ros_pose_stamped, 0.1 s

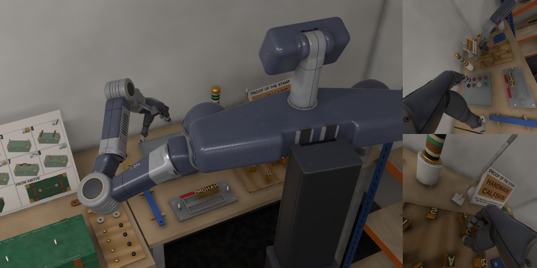R 549 -123 837, 0 0 -100, 96 -28 0, 10, tips 15 30 124, 15 65 126, 6 44 74, -10 40 66, -22 39 60. L 403 301 1106, 0 0 -100, -63 78 0, 96, tips 15 12 123, 21 -106 124, 4 -106 125, -13 -107 122, -28 -104 102. Base. Camera -804 438 2147, 73 -17 -66, -23 -97 0
right_pose: {position: {x: 0.5487, y: -0.1228, z: 0.8371}, orientation: {x: 0.800, y: 0.600, z: 0.000, w: 0.002}}
right_gripper: {position: 0.0095}
right_thumb: {thumb_x: 0.0148, thumb_y: 0.0296, thumb_z: 0.1239}
right_index: {index_x: 0.0151, index_y: 0.0647, index_z: 0.1256}
right_middle: {middle_x: 0.0063, middle_y: 0.0436, middle_z: 0.0741}
right_ring: {ring_x: -0.0100, ring_y: 0.0401, ring_z: 0.0656}
right_little: {little_x: -0.0216, little_y: 0.0395, little_z: 0.0598}
left_pose: {position: {x: 0.4034, y: 0.3011, z: 1.1057}, orientation: {x: 0.332, y: -0.943, z: 0.000, w: 0.002}}
left_gripper: {position: 0.0960}
left_thumb: {thumb_x: 0.0150, thumb_y: 0.0120, thumb_z: 0.1231}
left_index: {index_x: 0.0211, index_y: -0.1057, index_z: 0.1242}
left_middle: {middle_x: 0.0040, middle_y: -0.1062, middle_z: 0.1253}
left_ring: {ring_x: -0.0126, ring_y: -0.1069, ring_z: 0.1215}
left_little: {little_x: -0.0282, little_y: -0.1044, little_z: 0.1022}
base: {forward: 0.0000, left: 0.0000, turn_left: 0.000}

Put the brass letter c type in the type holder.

right_pose: {position: {x: 0.5488, y: -0.1228, z: 0.8374}, orientation: {x: 0.800, y: 0.600, z: 0.000, w: 0.002}}
right_gripper: {position: 0.0034}
right_thumb: {thumb_x: 0.0148, thumb_y: 0.0336, thumb_z: 0.1249}
right_index: {index_x: 0.0151, index_y: 0.0587, index_z: 0.1256}
right_middle: {middle_x: 0.0060, middle_y: 0.0439, middle_z: 0.0745}
right_ring: {ring_x: -0.0100, ring_y: 0.0402, ring_z: 0.0657}
right_little: {little_x: -0.0214, little_y: 0.0394, little_z: 0.0599}
left_pose: {position: {x: 0.4035, y: 0.3010, z: 1.1057}, orientation: {x: 0.332, y: -0.943, z: 0.000, w: 0.003}}
base: {forward: 0.0000, left: 0.0001, turn_left: 0.000}
